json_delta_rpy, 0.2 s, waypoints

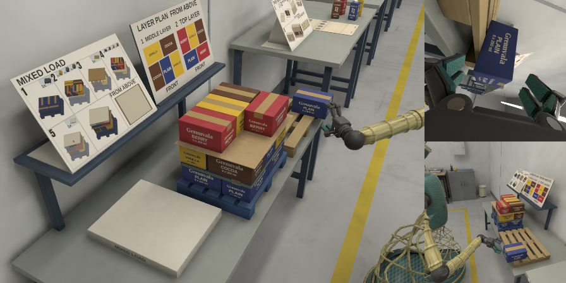R 723 -240 106, 85 -53 0, 0 0 100, 112. Base. Camera 65 1311 1040, 55 -61 -56, -74 -67 0

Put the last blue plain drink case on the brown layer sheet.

{"arm": {"position": {"x": 5.6, "y": -3.4, "z": -0.3}, "rotation": {"roll": 0.0, "pitch": 0.2, "yaw": 0.0}}, "base": {"forward": 0.1, "left": 0.0, "turn_left": 0.0}}
